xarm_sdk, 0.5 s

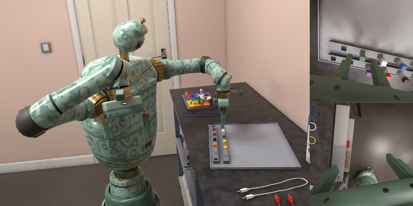R 368 -422 300, 23 -20 -95, -62 -78 1, 110. L 422 270 86, -1 -1 -100, 37 -93 0, 42. Base. Camera 887 -1104 702, -49 80 -33, 86 49 -9
right.set_servo_cartesian([367.5, -422.3, 300.5, 179.5, -17.8, -38.2])
right.set_gripper_position(850)
left.set_servo_cartesian([421.5, 270.5, 86.4, 179.8, 0.6, 21.8])
left.set_gripper_position(327)
base.move(0.0, 0.0, 0.0)

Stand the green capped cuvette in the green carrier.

right.set_servo_cartesian([367.3, -422.0, 300.6, 179.5, -17.8, -38.1])
left.set_servo_cartesian([422.2, 268.4, 78.5, 179.5, 0.6, 21.8])
base.move(-0.1, 0.1, 0.0)
